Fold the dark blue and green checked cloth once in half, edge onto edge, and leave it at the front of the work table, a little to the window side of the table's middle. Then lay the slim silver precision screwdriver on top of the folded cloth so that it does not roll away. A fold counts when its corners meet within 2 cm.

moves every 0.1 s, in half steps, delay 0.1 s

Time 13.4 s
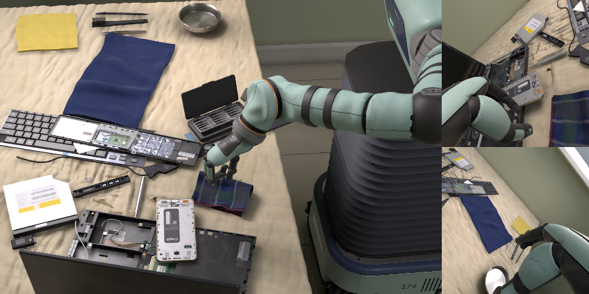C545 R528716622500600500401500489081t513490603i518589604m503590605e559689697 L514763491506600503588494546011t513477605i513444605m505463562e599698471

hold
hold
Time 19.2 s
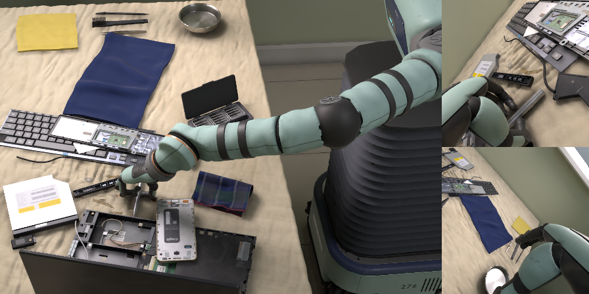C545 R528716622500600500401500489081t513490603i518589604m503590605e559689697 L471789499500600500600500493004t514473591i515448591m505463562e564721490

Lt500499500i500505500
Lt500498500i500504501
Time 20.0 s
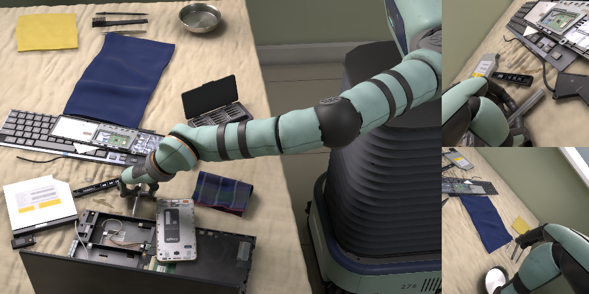C545 R528716622500600500401500489081t513490603i518589604m503590605e559689697 L471789499500600500600500493000t515471590i516453590m505463560e564721490

Lm500500497
hold
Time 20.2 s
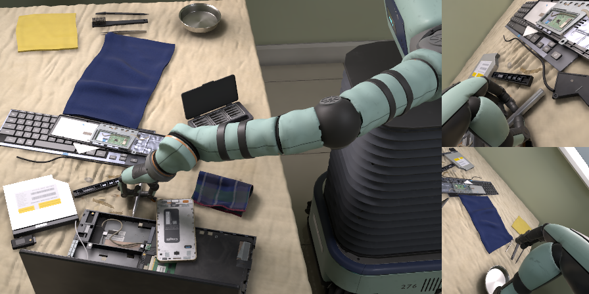C545 R528716622500600500401500489081t513490603i518589604m503590605e559689697 L471789499500600500600500493000t515471590i516454590m505463559e564721490

Lt500495498m500500497
hold
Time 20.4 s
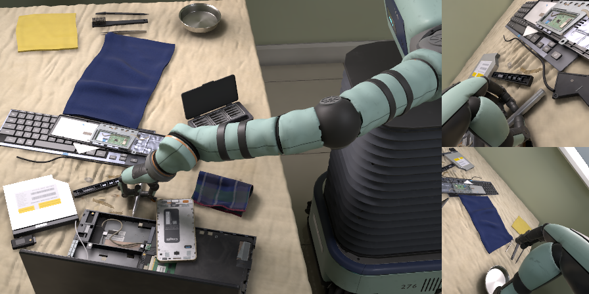C545 R528716622500600500401500489081t513490603i518589604m503590605e559689697 L471789499500600500600500493000t515471590i516454590m505463557e564721490

L503492503
L503484503m500500498
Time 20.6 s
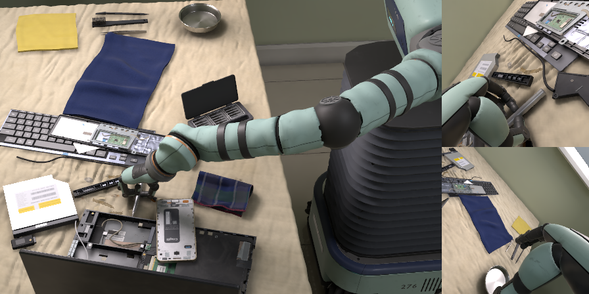C545 R528716622500600500401500489081t513490603i518589604m503590605e559689697 L471789500500600500600500493000t514471590i516454591m505463555e564721490

L503474500
L503466500
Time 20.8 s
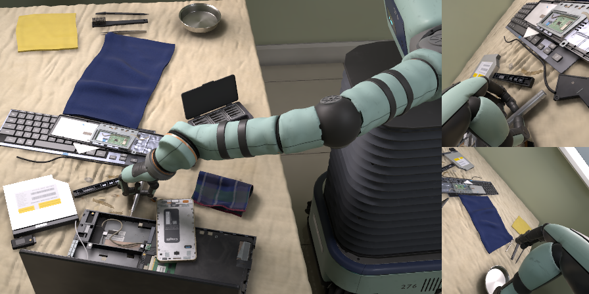C545 R528716622500600500401500489081t513490603i518589604m503590605e559689697 L471787499500600500600500493000t514471590i516454591m505463554e564720489

L506454503i500505498m500499499
L510440504
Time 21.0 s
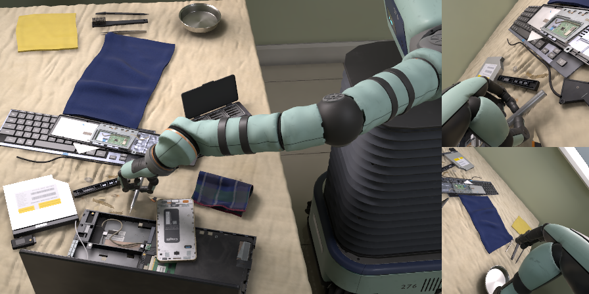C545 R528716622500600500401500489081t513490603i518589604m503590605e559689697 L471784499500600500600500493000t514471590i516454591m505463554e565719489

L517442502500494500500
L528460502500482500500
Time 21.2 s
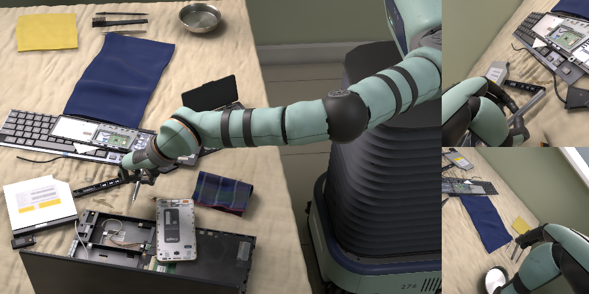C545 R528716622500600500401500489081t513490603i518589604m503590605e559689697 L472777500500600500600500493000t514471590i516454591m505462553e566716488

L538480503500470500500e515454495
L547490506500464500500t501494498i501506498m500500499
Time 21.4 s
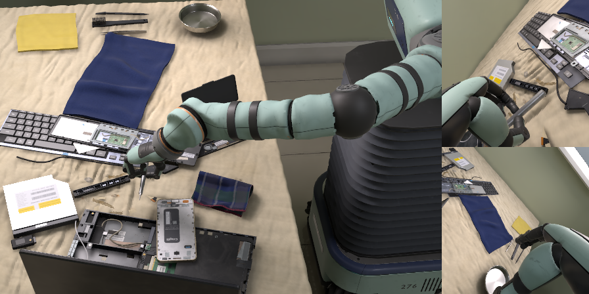C545 R528716622500600500401500489081t513490603i518589604m503590605e559689697 L476774500500600500600500502000t514471590i516454591m505462553e569711486

L551494504500464500500
L552496503500464497500
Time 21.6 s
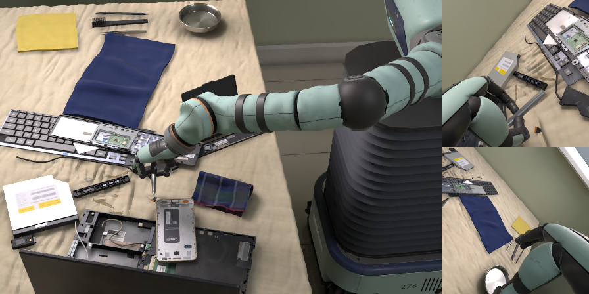C545 R528716622500600500401500489081t513490603i518589604m503590605e559689697 L481774500499600500599501516000t514471590i516454592m505462553e571705485

L554498504500462497500
L553498505500462500500
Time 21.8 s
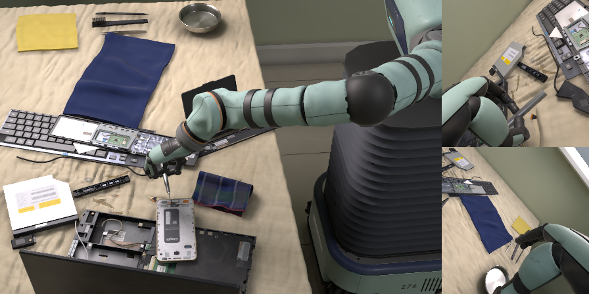C545 R528716622500600500401500489081t513490603i518589604m503590605e559689697 L488774500500600500594500534000t514471590i516454592m506462552e575700484

L551496504500464500500
L553496505500464497500
